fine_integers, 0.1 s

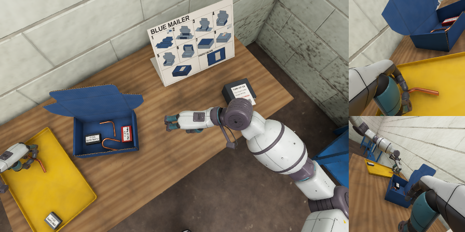R 607 -273 173, 18 29 -94, 47 81 34, 59, tips 21 18 153, 30 98 154, 6 98 154. L 794 366 22, 1 0 -100, -76 65 0, 0, tips 24 -46 133, 27 -69 136, 9 -55 82. Base. Camera 406 -161 978, 30 -13 -94, -41 -91 0
60683,-27312,17304,7854,28984,5124,5923,2092,1832,15303,2975,9769,15433,560,9820,15421,79387,36621,2170,-13053,28488,20,0,2405,-4569,13329,2722,-6900,13582,895,-5452,8198,0,0,0

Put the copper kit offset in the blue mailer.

60681,-27314,17290,7855,28984,5122,5906,2100,1890,15305,2972,9788,15434,564,9827,15416,79439,36605,3162,-13061,28499,19,50,2459,-4847,13203,2820,-6660,13390,893,-5448,8125,4,1,-1
